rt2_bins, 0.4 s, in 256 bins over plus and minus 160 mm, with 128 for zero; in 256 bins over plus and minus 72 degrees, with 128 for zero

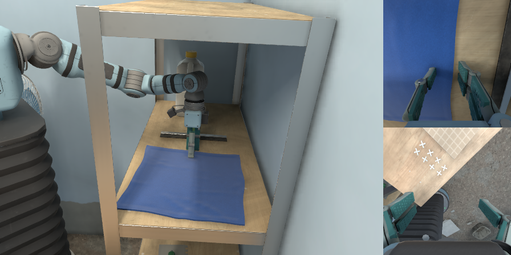R 553 -212 245, 0 0 -100, 0 -100 0, 120. L 355 530 170, 4 -3 -100, -66 75 -5, 45. Camera 944 -50 647, -65 63 -43, 68 73 4

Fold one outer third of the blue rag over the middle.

0 128 128 128 128 128 128 0 130 125 128 128 128 129 201
